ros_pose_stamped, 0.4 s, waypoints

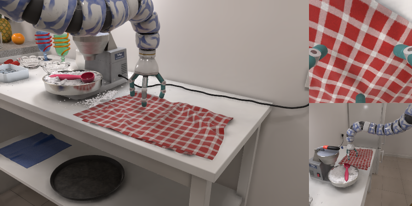R 684 -319 40, 0 0 -100, -1 -100 0, 110, tips 0 -63 146, 55 31 146, -55 32 146. Camera -137 -893 406, 78 51 -36, 56 -83 3
pose: {position: {x: 0.6844, y: -0.3194, z: 0.0405}, orientation: {x: -1.000, y: 0.007, z: 0.000, w: 0.002}}
gripper: {position: 0.1102}
thumb: {thumb_x: 0.0000, thumb_y: -0.0630, thumb_z: 0.1465}
index: {index_x: 0.0547, index_y: 0.0312, index_z: 0.1464}
middle: {middle_x: -0.0548, middle_y: 0.0317, middle_z: 0.1460}

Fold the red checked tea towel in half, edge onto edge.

pose: {position: {x: 0.6851, y: -0.3154, z: 0.0151}, orientation: {x: -1.000, y: 0.002, z: 0.002, w: 0.002}}
gripper: {position: 0.1100}
thumb: {thumb_x: 0.0000, thumb_y: -0.0631, thumb_z: 0.1464}
index: {index_x: 0.0551, index_y: 0.0313, index_z: 0.1464}
middle: {middle_x: -0.0545, middle_y: 0.0316, middle_z: 0.1461}
